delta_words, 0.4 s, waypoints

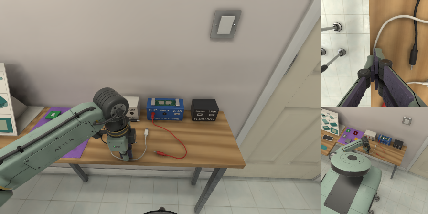R -126 488 286, 0 100 0, 3 0 100, 0. Base. Head 0 41. Camera 516, 0 66 75, 100 0 0

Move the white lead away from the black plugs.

R right 0 open 13 B500500500 E500500
